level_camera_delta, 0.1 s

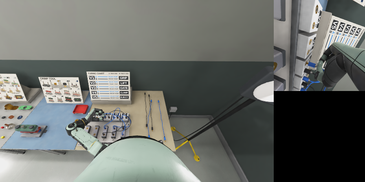R -295 794 404, 89 40 22, -25 0 97, 0, tips 23 47 129, 25 62 132, 8 54 76, -14 52 67. Base. Head 0 49. Camera 903, 0 75 66, 100 0 0

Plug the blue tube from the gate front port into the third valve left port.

R500502498500500500501t501514493i503485490m500500500r500500500 B500500500
